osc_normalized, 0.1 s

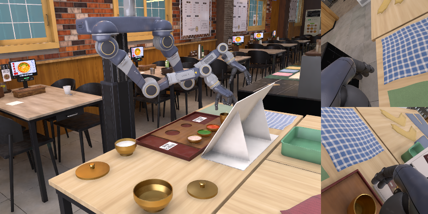R 473 255 100, 0 0 -100, 90 43 0, 75, tips 15 1 124, 24 92 126, 6 91 125, -10 40 66, -22 39 60. L 408 551 183, 0 0 -100, -94 -35 0, 96, tips 15 12 123, 21 -106 124, 4 -106 125, -13 -107 122, -28 -104 102. Base. Camera 1167 -1057 547, -64 72 -28, 75 66 -4

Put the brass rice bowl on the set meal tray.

[-0.032, -0.059, 0.007, 0.000, 0.001, -0.014, -0.62, 0.000, -0.025, 0.000, 0.001, 0.024, 0.001, 0.000, 0.028, 0.000, 0.000, 0.000, 0.000, 0.000, 0.000, 0.000, 0.000, 0.000, 0.000, 0.000, 0.000, 0.000, -1.00, 0.000, 0.000, 0.000, 0.000, 0.000, 0.000, 0.000, 0.000, 0.000, 0.000, 0.000, 0.000, 0.000, 0.000, 0.000, 0.000, 0.000, 0.000]
